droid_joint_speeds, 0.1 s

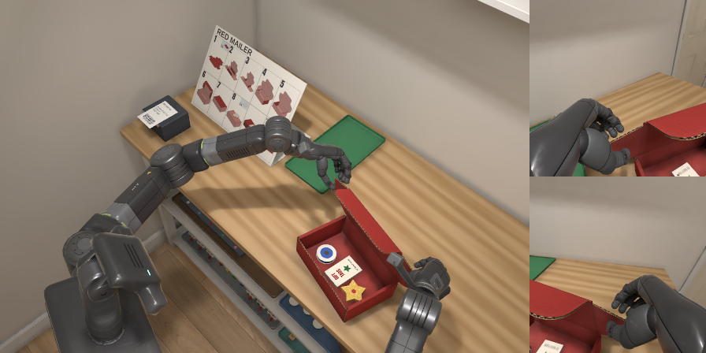R joints 99 37 -71 71 82 -54 42, 709 -148 1001, 10 53 -84, 99 0 12, 20, tips 15 31 124, 21 66 125, 4 67 125, -12 66 122, -28 69 109. L joints 93 36 -60 72 76 -59 40, 709 158 1001, 11 -53 -84, -99 0 -13, 25, tips 15 -26 125, 21 -66 126, 4 -66 126, -13 -67 121, -28 -68 109. Torso joints 182. Base. Camera 148 -468 2045, 30 55 -78, 88 -48 -1

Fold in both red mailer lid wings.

[-0.01, 0.01, 0.00, 0.03, -0.02, 0.01, 0.02, 0.92, 0.000, -0.014, 0.003, 0.000, 0.000, 0.000, 0.000, 0.000, 0.000, 0.000, 0.000, 0.000, 0.000, 0.000, 0.000, -0.01, 0.00, 0.00, 0.02, -0.01, 0.01, 0.02, 0.86, 0.000, 0.000, 0.000, 0.000, 0.000, 0.000, 0.000, 0.000, 0.000, 0.000, 0.000, 0.000, 0.000, 0.000, 0.000, 0.000, 0.000, 0.000, 0.00]
